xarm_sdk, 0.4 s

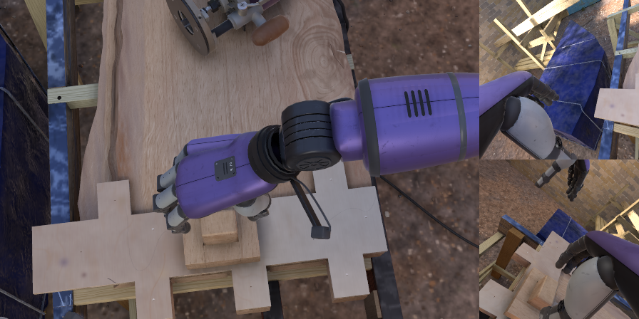R 695 -393 275, 1 0 -100, 72 70 1, 105, tips 26 16 218, 37 147 220, 7 148 219, -22 149 213, -48 152 191. L 847 -1 329, 0 0 -100, -100 0 0, 168, tips 26 18 216, 37 -182 218, 7 -183 219, -22 -184 213, -49 -181 180. Camera 436 -169 1505, 23 -26 -94, -78 -62 -2
right.set_servo_cartesian([694.9, -393.4, 275.3, 179.6, 0.3, 134.1])
right.set_gripper_position(533)
right.move_thumb(25.8, 16.1, 217.5)
right.move_index(37.1, 147.5, 219.7)
right.move_middle(6.6, 147.7, 219.4)
right.move_ring(-22.1, 148.7, 212.8)
right.move_little(-47.7, 152.1, 191.3)
left.set_servo_cartesian([847.2, -1.2, 329.3, 179.9, 0.0, -90.0])
left.set_gripper_position(850)
left.move_thumb(26.3, 18.5, 216.2)
left.move_index(36.9, -182.4, 218.3)
left.move_middle(6.9, -182.9, 219.2)
left.move_ring(-21.9, -183.9, 212.8)
left.move_little(-49.1, -180.8, 180.0)

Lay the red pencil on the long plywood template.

right.set_servo_cartesian([694.6, -413.7, 307.8, 180.0, 0.0, 130.1])
right.set_gripper_position(534)
right.move_thumb(26.0, 16.7, 217.5)
right.move_index(37.0, 147.6, 219.7)
right.move_middle(6.6, 147.3, 219.0)
right.move_ring(-22.1, 148.8, 212.8)
right.move_little(-47.6, 152.1, 191.3)
left.set_servo_cartesian([847.0, -1.7, 329.4, 180.0, 0.0, -90.0])
